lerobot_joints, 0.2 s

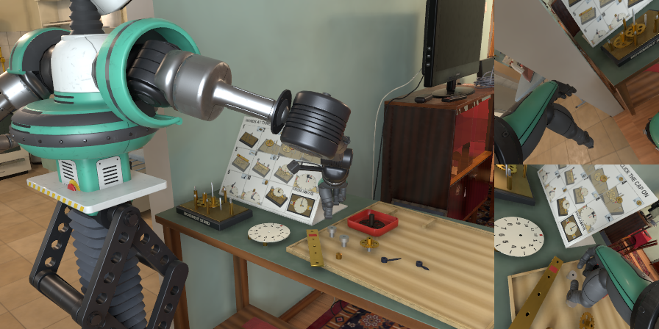R joints 50 67 -77 96 81 -30 -16, 467 -277 901, 2 -1 -100, 77 64 0, 15, tips 17 26 106, 17 68 107, 6 43 74, -10 40 66, -22 39 60. L joints -57 20 37 139 45 -54 -8, 229 381 942, 0 1 -100, -100 0 0, 96, tips 15 12 123, 21 -106 124, 4 -106 125, -13 -107 122, -28 -104 102. Torso joints 396. Base. Camera -470 -890 1390, 69 66 -29, 68 -73 -5
{"right_j1.pos": 49.7, "right_j2.pos": 67.4, "right_j3.pos": -77.2, "right_j4.pos": 95.8, "right_j5.pos": 80.5, "right_j6.pos": -30.0, "right_j7.pos": -16.0, "right_grip.pos": 15, "right_thumb_x.pos": 17.3, "right_thumb_y.pos": 26.1, "right_thumb_z.pos": 106.4, "right_index_x.pos": 17.2, "right_index_y.pos": 67.8, "right_index_z.pos": 107.4, "right_middle_x.pos": 6.3, "right_middle_y.pos": 43.5, "right_middle_z.pos": 74.4, "right_ring_x.pos": -9.6, "right_ring_y.pos": 40.2, "right_ring_z.pos": 65.8, "right_little_x.pos": -21.5, "right_little_y.pos": 38.7, "right_little_z.pos": 59.7, "left_j1.pos": -56.8, "left_j2.pos": 20.3, "left_j3.pos": 36.9, "left_j4.pos": 138.6, "left_j5.pos": 45.4, "left_j6.pos": -53.6, "left_j7.pos": -7.9, "left_grip.pos": 100, "left_thumb_x.pos": 15.0, "left_thumb_y.pos": 12.0, "left_thumb_z.pos": 123.1, "left_index_x.pos": 21.1, "left_index_y.pos": -105.7, "left_index_z.pos": 124.2, "left_middle_x.pos": 4.0, "left_middle_y.pos": -106.2, "left_middle_z.pos": 125.3, "left_ring_x.pos": -12.6, "left_ring_y.pos": -106.9, "left_ring_z.pos": 121.5, "left_little_x.pos": -28.2, "left_little_y.pos": -104.4, "left_little_z.pos": 102.2, "t1.pos": 396.0, "forward.pos": 0.0, "left.pos": 0.0, "turn_left.pos": 0.0}

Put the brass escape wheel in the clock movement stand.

{"right_j1.pos": 48.4, "right_j2.pos": 68.5, "right_j3.pos": -75.5, "right_j4.pos": 88.2, "right_j5.pos": 95.0, "right_j6.pos": -30.3, "right_j7.pos": -32.0, "right_grip.pos": 15, "right_thumb_x.pos": 17.2, "right_thumb_y.pos": 25.5, "right_thumb_z.pos": 106.2, "right_index_x.pos": 17.1, "right_index_y.pos": 67.6, "right_index_z.pos": 107.3, "right_middle_x.pos": 6.3, "right_middle_y.pos": 43.5, "right_middle_z.pos": 75.1, "right_ring_x.pos": -9.7, "right_ring_y.pos": 39.8, "right_ring_z.pos": 65.2, "right_little_x.pos": -21.4, "right_little_y.pos": 39.2, "right_little_z.pos": 59.5, "left_j1.pos": -56.8, "left_j2.pos": 20.3, "left_j3.pos": 36.9, "left_j4.pos": 138.6, "left_j5.pos": 45.4, "left_j6.pos": -53.6, "left_j7.pos": -7.8, "left_grip.pos": 100, "left_thumb_x.pos": 15.0, "left_thumb_y.pos": 12.0, "left_thumb_z.pos": 123.1, "left_index_x.pos": 21.1, "left_index_y.pos": -105.7, "left_index_z.pos": 124.2, "left_middle_x.pos": 4.0, "left_middle_y.pos": -106.2, "left_middle_z.pos": 125.3, "left_ring_x.pos": -12.6, "left_ring_y.pos": -106.9, "left_ring_z.pos": 121.5, "left_little_x.pos": -28.2, "left_little_y.pos": -104.4, "left_little_z.pos": 102.2, "t1.pos": 395.9, "forward.pos": 0.0, "left.pos": 0.0, "turn_left.pos": 0.0}
